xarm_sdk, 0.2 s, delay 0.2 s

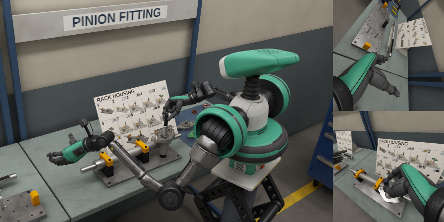R 367 66 231, 3 67 -74, 100 -4 0, 4, tips 17 34 124, 18 61 125, 7 45 62, -10 43 55, -22 41 51. L 565 509 195, 94 -16 -30, -2 -90 44, 96, tips 15 12 123, 21 -106 124, 4 -106 125, -13 -107 122, -28 -104 102. Base. Camera -492 1260 1091, 51 -71 -49, -78 -62 8
right.set_servo_cartesian([366.8, 66.0, 231.2, -180.0, -42.3, 87.5])
right.set_gripper_position(33)
right.move_thumb(17.1, 34.4, 124.1)
right.move_index(17.5, 60.9, 125.1)
right.move_middle(6.7, 45.2, 62.4)
right.move_ring(-10.1, 43.3, 55.5)
right.move_little(-21.9, 41.4, 50.8)
left.set_servo_cartesian([564.8, 509.1, 194.8, 124.1, -57.9, 50.4])
left.set_gripper_position(850)
left.move_thumb(15.1, 12.0, 123.1)
left.move_index(21.1, -105.7, 124.2)
left.move_middle(4.0, -106.2, 125.3)
left.move_ring(-12.5, -106.9, 121.5)
left.move_little(-28.1, -104.4, 102.2)
base.move(0.0, 0.0, 0.0)

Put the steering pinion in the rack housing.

right.set_servo_cartesian([366.9, 65.5, 227.3, -180.1, -42.3, 87.4])
right.set_gripper_position(0)
right.move_thumb(21.1, 53.6, 117.0)
right.move_index(19.4, 41.3, 117.2)
right.move_middle(6.7, 44.7, 63.1)
right.move_ring(-10.2, 43.6, 55.3)
right.move_little(-21.6, 41.4, 50.8)
left.set_servo_cartesian([564.5, 508.9, 195.1, 124.1, -57.9, 50.4])
base.move(0.0, -0.1, 0.0)
